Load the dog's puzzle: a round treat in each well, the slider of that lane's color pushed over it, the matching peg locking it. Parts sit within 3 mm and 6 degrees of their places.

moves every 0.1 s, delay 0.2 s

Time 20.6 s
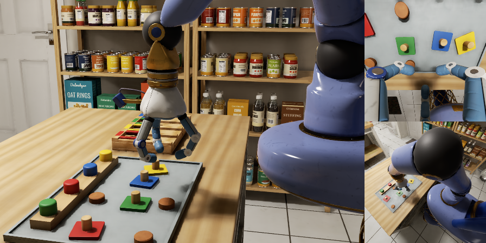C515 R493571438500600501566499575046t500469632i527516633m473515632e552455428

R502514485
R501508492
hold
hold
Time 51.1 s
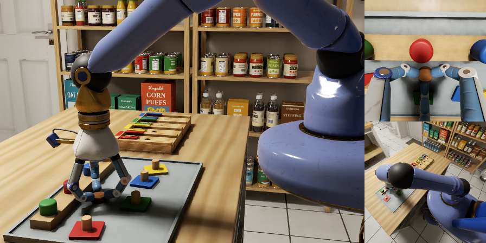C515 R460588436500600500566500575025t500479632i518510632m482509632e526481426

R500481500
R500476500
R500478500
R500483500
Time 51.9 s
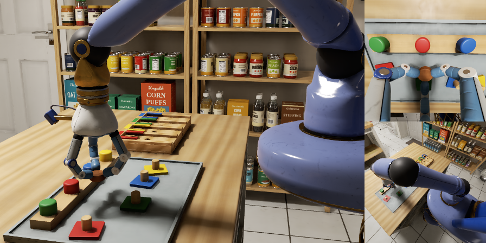C515 R460576436500600500566500575025t500479632i518510632m482509632e530475427

hold
R501494509
R502487520
R503485534
R504487544
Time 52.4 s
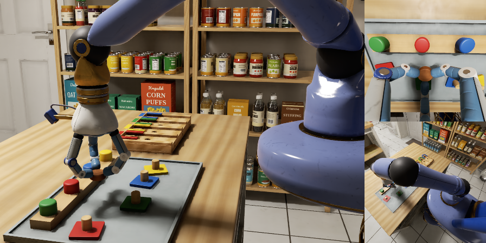C515 R460575438500600500566500575025t500479632i518510632m482509632e530473429

R504492551
R504496554e493495521
R504498555e492498522
R504499556
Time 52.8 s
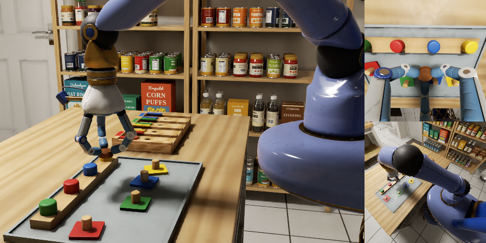C515 R462570458500600499566500575025t500479632i518510632m482509632e528468438

R504499556
R504500555
R505500555501500500500
R505500555i495496497m507498496
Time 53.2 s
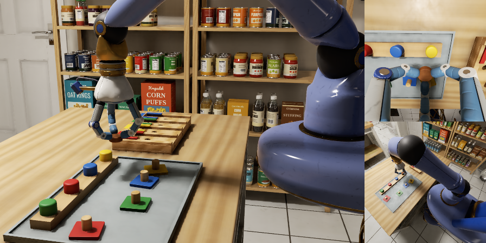C515 R463570482500600499566500575025t500479632i518510632m482509632e524468450

R505501555
R504502554
R504505548
R503508540
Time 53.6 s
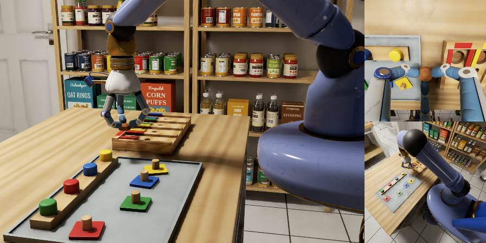C515 R465570505501600500566500575025t500479632i518510632m483509632e520470463

R502512530
R502515521
R501516512
R501516505
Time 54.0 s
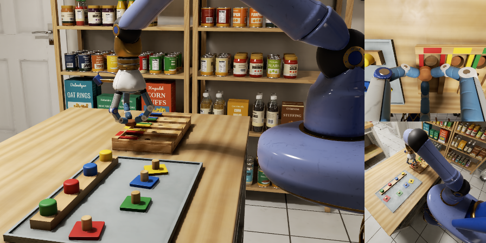C515 R466575521501600500566500575025t500479632i518510632m483510632e517475472

R500510501
hold
hold
hold
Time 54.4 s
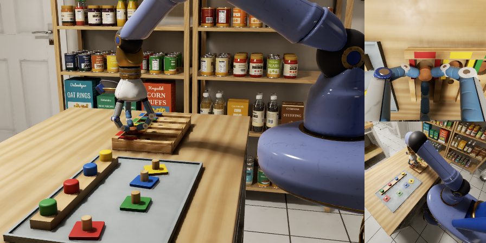C515 R466580523501600500566500575025t500479632i518510632m483510632e516478473

hold
R501502500
R501505500
R500506500
R500505500
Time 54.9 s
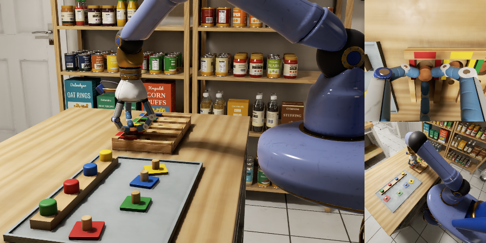C515 R467581523500600500566500575025t500479632i518510632m483510632e515478473

hold
Rt500503498i496497497m504498497
Rt500501499i498499499m502499499
Rt500499500i501500500m499500500
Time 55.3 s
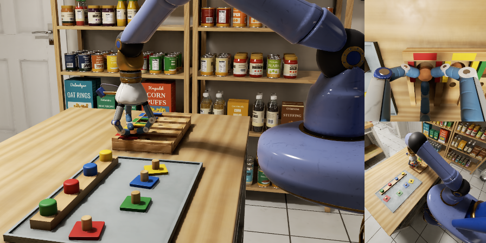C515 R466582523500600500566500575025t500479632i518510632m483510632e515478473

Rt500498500i501501500m499501500
Rt500498500i502501500m498502500
Rt500494500i506504500m494504500
Rt500491501i507505500m491505500
Ri506504500
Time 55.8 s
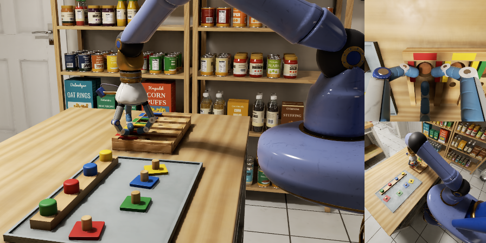C515 R466582523500600500566500575028t500477632i520511632m481511632e515478473

Rt500496500
hold
hold
hold
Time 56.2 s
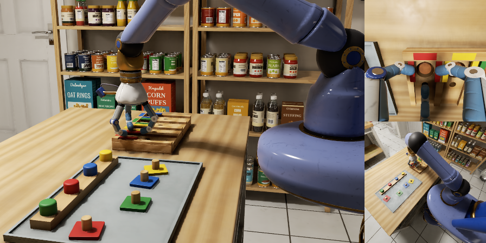C515 R466582523500600500566500575046t500469632i527515632m473515632e515478473

R500488500
R500477500e505491495
R500473500
R500477499
R500486500
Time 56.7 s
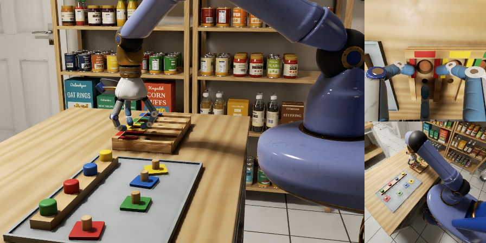C515 R467576523500600500566500575046t500469632i527515632m473515632e517475472

hold
hold
hold
R500500500t500500501m500500501
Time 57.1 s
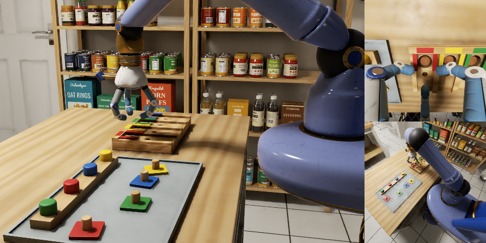C515 R466571523500600500566500575046t500469632i527515632m473515632e518474471

Rt500495506i506503506m495503506
Rt500479514i519511514m481511514
Rt500467514i530517514m471517514
Rt500460507i533519508m467519508
Rt500472501i523513502
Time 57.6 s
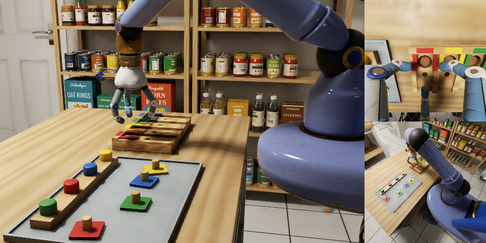C515 R466571523500600500566500575086t500449646i544525646m456525646e518474471

Rt500483498i516509499m485509499
hold
Rt500496499m496503499
hold
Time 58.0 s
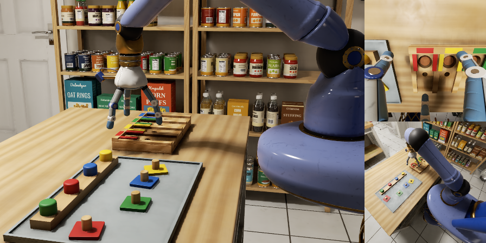C515 R466571523500600500566500575142t500419647i571540647m430540647e518474471

R501499502499500500500t500499500
R505498510498500500500t500501500
R510496520496500499500
R515495531495500498500
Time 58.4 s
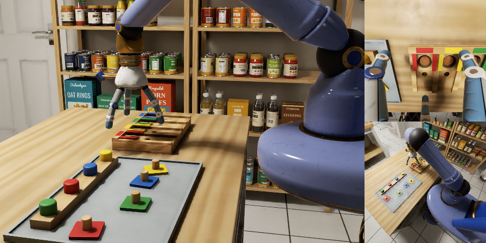C515 R467571525500600499566501575142t500417646i572541647m429541647e518474473

R519494538493500497500
R521493542492500497500
R521494543492500498500
R521495541493500498500
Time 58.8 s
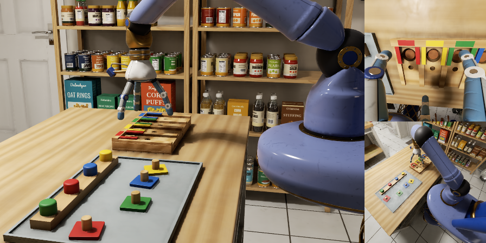C515 R475568540504599489566505575142t500418646i572541647m429541647e519476487

R519498537493500498500
R514506528495500498500
R509515518497501499500
R504520508
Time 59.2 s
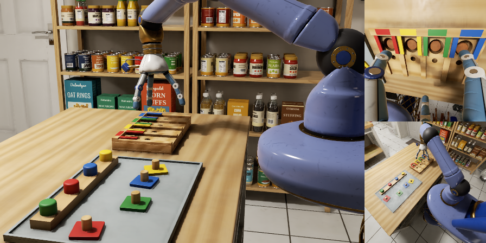C515 R483568555507598480566510574142t500418646i572541647m429541647e521484503

R502522503500500500500
R501520501
R500516500
R500511500
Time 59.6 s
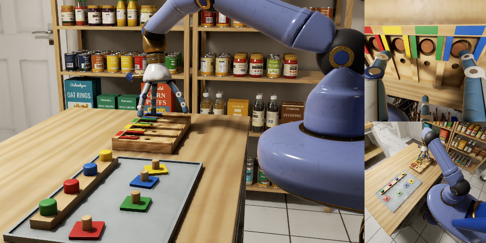C515 R484577558508597478566511574142t500418646i572541647m429541647e520489506

R499505500
R499502500
R498501500
R498501500i500500499
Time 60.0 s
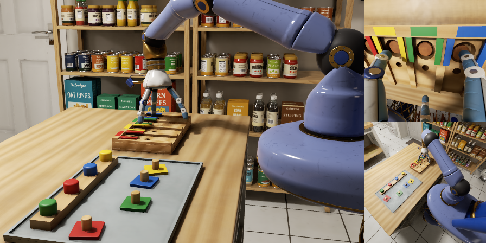C515 R484580558508597479566511574142t500418646i571541647m429541647e519490506

R498501500
hold
R499499500i500499500
R499492500
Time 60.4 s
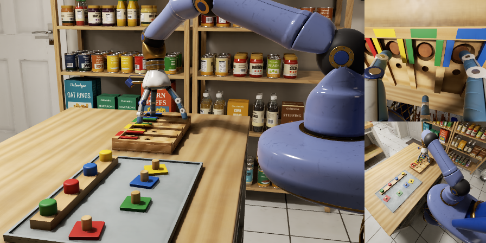C515 R483580558508598479566511574142t500418646i571542646m429541647e519491506

R500483500
R500474502
R498471505501500500500
R496477513504500501500
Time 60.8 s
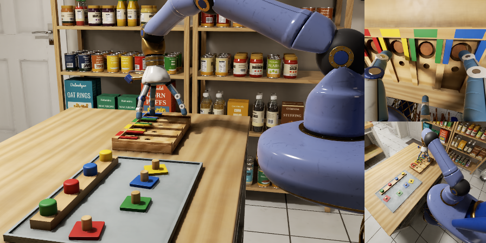C515 R483573558507597479566511574142t500418646i571541646m429541647e520488506

R493486522508500503500e500501501
R490496531511500504500
R489503534512500504500
R491505528510500503500
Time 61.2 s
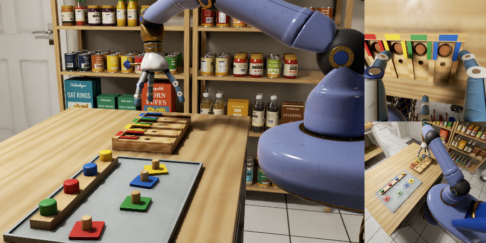C515 R479567567504599489566506575142t500418646i571541646m429541647e521488507

R494503519507500503500
R497501509504500502500
hold
R500500500
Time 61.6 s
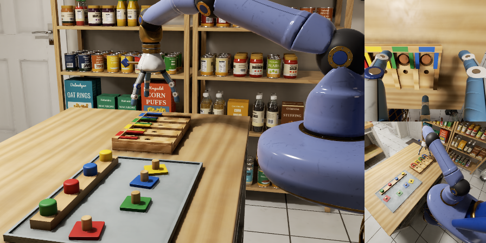C515 R477568576500600499566500575142t500418646i571541646m429541647e521491510

hold
hold
R501500489t500504500i496498500m503498500
R501500476t500509500i492495500m508495500
R501499463500501500500t500512500i489494500m510494500
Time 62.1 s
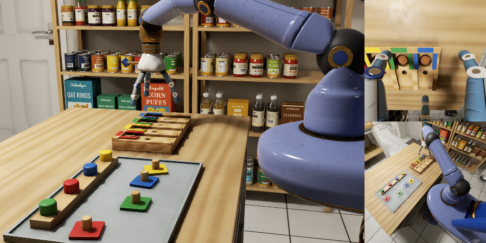C515 R477568576500600500566500575142t500419646i571541646m429541647e520490508

R501499454t500510500i490494500m509495500
R502498448500502499500t500507500i490494500m509495500
R502499446t500505500i490494500m509495500
R502499445t500505500i490494500m509495500
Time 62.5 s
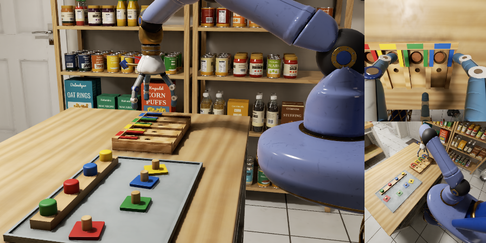C515 R477568559500600500567500574120t500432647i558533647m441534647e520478492

R501499445499502500500t500506500i490494500m509495500e504481460
R501500445t500507500i489494500m509494500e506483461
R501500446500502499500t500508500i489494500m509494500
R502500447t500509500i489494500m510494500
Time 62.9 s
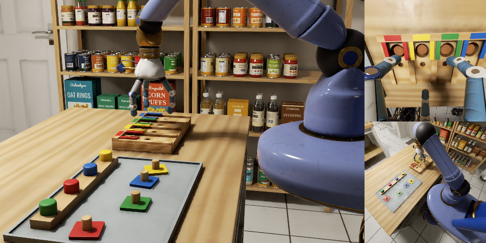C515 R478568535499600500569501572097t500439647i546526647m452528647e522468475

R502500446499501499500t500509500i490494500m510494500
R502500446499501499500t500508500i489494500m511494500
R502500446499502499500t500509500i489494500m511494500
R502500445t500512500i491495500m511494500
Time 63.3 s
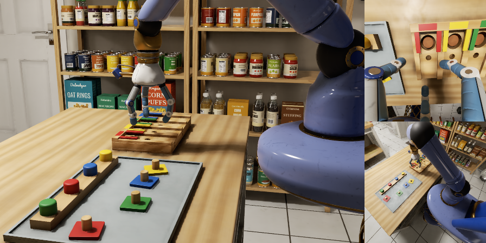C515 R479568512500600500570500571071t500450647i533519647m463521647e528462461

R501500446500501500500t500512500i495497500m507496500
R502500446500501500500t500512500i497498500m506497500
R502500446499502500500t500512500
R502501448t500503499i494497498m507496498
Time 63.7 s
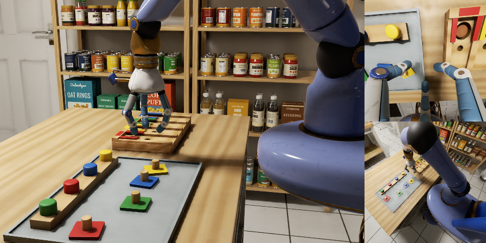C515 R480568488500600500572500570046t500464647i524514647m474515647e534458448

R501503452500501499500t500502500i499500500m501499500
R500505459500501499500t500502499i499499499m502499499
R500508468t500508498i494497498m506496497
R500509477499501500500t500502500i502501500m499501500
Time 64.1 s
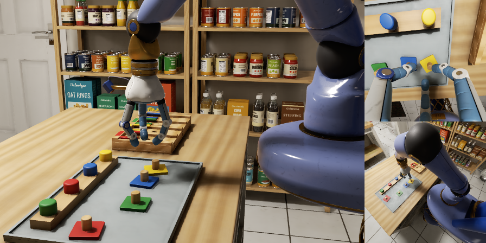C515 R481569467500600500573499568036t500470647i521512646m479512646e539458439

R501509483t500501500i499499500m502499500
R501505490t500499502i504502502m496503502
Rt500500501
hold
